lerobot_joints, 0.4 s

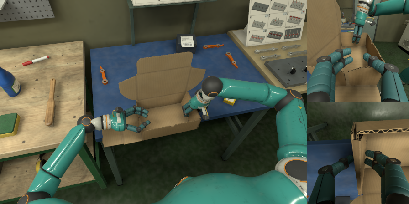R joints 91 60 -53 120 75 -96 -15, 486 -134 890, 24 3 -97, -2 100 3, 26, tips 0 -19 143, 12 25 146, -12 23 146. L joints 48 61 -23 106 136 -53 16, 467 90 935, 1 -99 -17, -100 0 -4, 25, tips 0 21 144, 12 -23 146, -12 -19 145. Torso joints 399. Base. Camera 24 181 1608, 60 -17 -78, -23 -97 3
{"right_j1.pos": 90.7, "right_j2.pos": 59.8, "right_j3.pos": -53.3, "right_j4.pos": 119.6, "right_j5.pos": 75.1, "right_j6.pos": -95.6, "right_j7.pos": -14.5, "right_grip.pos": 20, "right_thumb_x.pos": 0.0, "right_thumb_y.pos": -18.6, "right_thumb_z.pos": 143.4, "right_index_x.pos": 11.5, "right_index_y.pos": 25.4, "right_index_z.pos": 145.5, "right_middle_x.pos": -11.5, "right_middle_y.pos": 22.7, "right_middle_z.pos": 146.1, "left_j1.pos": 48.2, "left_j2.pos": 61.5, "left_j3.pos": -23.2, "left_j4.pos": 106.5, "left_j5.pos": 135.6, "left_j6.pos": -52.8, "left_j7.pos": 16.1, "left_grip.pos": 20, "left_thumb_x.pos": 0.0, "left_thumb_y.pos": 21.0, "left_thumb_z.pos": 144.0, "left_index_x.pos": 11.5, "left_index_y.pos": -23.1, "left_index_z.pos": 146.1, "left_middle_x.pos": -11.5, "left_middle_y.pos": -18.9, "left_middle_z.pos": 145.2, "t1.pos": 399.4, "forward.pos": 0.0, "left.pos": 0.0, "turn_left.pos": 0.0}

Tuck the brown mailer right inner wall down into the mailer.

{"right_j1.pos": 91.1, "right_j2.pos": 59.7, "right_j3.pos": -54.0, "right_j4.pos": 119.4, "right_j5.pos": 74.2, "right_j6.pos": -96.5, "right_j7.pos": -14.4, "right_grip.pos": 8, "right_thumb_x.pos": 0.0, "right_thumb_y.pos": -10.6, "right_thumb_z.pos": 141.9, "right_index_x.pos": 11.5, "right_index_y.pos": 17.9, "right_index_z.pos": 144.1, "right_middle_x.pos": -11.5, "right_middle_y.pos": 11.8, "right_middle_z.pos": 143.7, "left_j1.pos": 47.8, "left_j2.pos": 60.7, "left_j3.pos": -23.3, "left_j4.pos": 105.7, "left_j5.pos": 135.4, "left_j6.pos": -53.2, "left_j7.pos": 15.0, "left_grip.pos": 27, "left_thumb_x.pos": 0.0, "left_thumb_y.pos": 26.0, "left_thumb_z.pos": 145.0, "left_index_x.pos": 11.5, "left_index_y.pos": -25.1, "left_index_z.pos": 146.1, "left_middle_x.pos": -11.5, "left_middle_y.pos": -25.4, "left_middle_z.pos": 146.3, "t1.pos": 399.0, "forward.pos": 0.2, "left.pos": 0.0, "turn_left.pos": 0.0}
